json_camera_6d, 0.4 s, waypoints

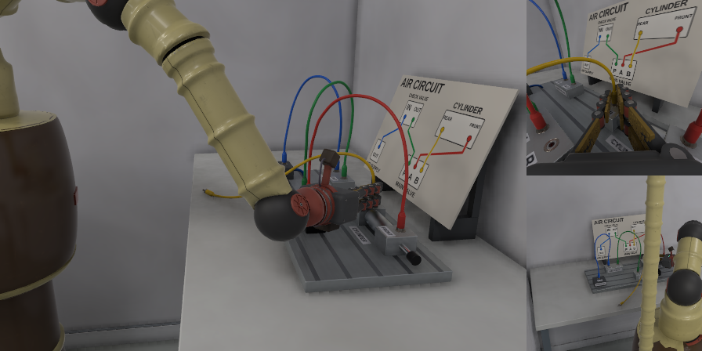R 211 35 836, 66 -8 74, 74 17 -65, 11. Camera 1138, 0 -96 -29
{"arm": {"position": [0.211, 0.035, 0.836], "rotation": [0.075, -0.982, -0.174, 0.744, 0.171, -0.646], "gripper": 0.011}}

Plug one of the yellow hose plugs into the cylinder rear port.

{"arm": {"position": [0.212, 0.037, 0.835], "rotation": [0.076, -0.983, -0.169, 0.743, 0.169, -0.648], "gripper": 0.028}}
